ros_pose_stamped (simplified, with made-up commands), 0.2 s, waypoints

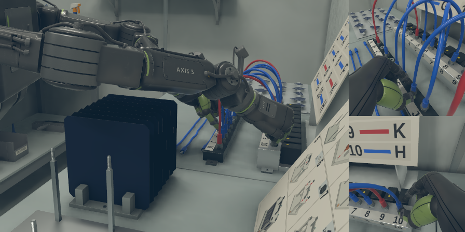R 714 -131 87, 23 61 -76, 93 -38 -2, 6, tips 15 32 124, 17 60 125, 7 45 63, -10 43 56, -22 41 51. L 604 4 60, 49 -29 -82, -54 -84 -2, 6, tips 15 -33 124, 18 -63 126, 7 -45 63, -10 -43 55, -23 -43 50. Base. Camera 475 -964 391, 1 95 -31, 100 0 2
right_pose: {position: {x: 0.7143, y: -0.1309, z: 0.0874}, orientation: {x: -0.779, y: -0.521, z: -0.285, w: 0.202}}
right_gripper: {position: 0.0058}
right_thumb: {thumb_x: 0.0148, thumb_y: 0.0318, thumb_z: 0.1238}
right_index: {index_x: 0.0165, index_y: 0.0604, index_z: 0.1253}
right_middle: {middle_x: 0.0067, middle_y: 0.0447, middle_z: 0.0631}
right_ring: {ring_x: -0.0102, ring_y: 0.0427, ring_z: 0.0562}
right_little: {little_x: -0.0217, little_y: 0.0414, little_z: 0.0509}
left_pose: {position: {x: 0.6040, y: 0.0042, z: 0.0601}, orientation: {x: 0.915, y: -0.271, z: 0.289, w: 0.072}}
left_gripper: {position: 0.0062}
left_thumb: {thumb_x: 0.0151, thumb_y: -0.0328, thumb_z: 0.1243}
left_index: {index_x: 0.0181, index_y: -0.0634, index_z: 0.1263}
left_middle: {middle_x: 0.0068, middle_y: -0.0446, middle_z: 0.0631}
left_ring: {ring_x: -0.0099, ring_y: -0.0433, ring_z: 0.0552}
left_little: {little_x: -0.0227, little_y: -0.0425, little_z: 0.0499}
base: {forward: 0.0000, left: 0.0000, turn_left: 0.000}

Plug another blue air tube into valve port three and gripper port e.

right_pose: {position: {x: 0.7042, y: -0.1509, z: 0.0974}, orientation: {x: -0.784, y: -0.538, z: -0.255, w: 0.175}}
right_gripper: {position: 0.0068}
right_thumb: {thumb_x: 0.0150, thumb_y: 0.0311, thumb_z: 0.1238}
right_index: {index_x: 0.0155, index_y: 0.0624, index_z: 0.1253}
right_middle: {middle_x: 0.0067, middle_y: 0.0447, middle_z: 0.0651}
right_ring: {ring_x: -0.0102, ring_y: 0.0417, ring_z: 0.0582}
right_little: {little_x: -0.0217, little_y: 0.0404, little_z: 0.0539}
left_pose: {position: {x: 0.5841, y: 0.0142, z: 0.0701}, orientation: {x: 0.915, y: -0.268, z: 0.292, w: 0.074}}
left_gripper: {position: 0.0087}
left_thumb: {thumb_x: 0.0154, thumb_y: -0.0301, thumb_z: 0.1243}
left_index: {index_x: 0.0161, index_y: -0.0634, index_z: 0.1253}
left_middle: {middle_x: 0.0058, middle_y: -0.0436, middle_z: 0.0720}
left_ring: {ring_x: -0.0099, ring_y: -0.0403, ring_z: 0.0632}
left_little: {little_x: -0.0217, little_y: -0.0405, little_z: 0.0549}
base: {forward: -0.0001, left: -0.0001, turn_left: 0.000}
